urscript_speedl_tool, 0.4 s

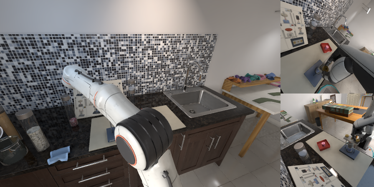R -189 423 573, 0 100 1, 79 0 61, 11, tips 21 43 176, 22 88 178, 10 64 89, -15 61 80, -31 60 72. Camera 618, 0 46 89, 100 0 0

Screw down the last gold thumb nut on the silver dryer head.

speedl(in_tool([0.000, 0.000, 0.000, 0.00, 0.00, 0.00]), a=5)
rq_move(228)
set_thumb([-0.006, -0.048, 0.011])
set_index([-0.006, 0.049, 0.012])
set_middle([0.000, 0.000, 0.000])
set_ring([0.000, 0.000, 0.000])
set_little([0.000, 0.000, 0.000])
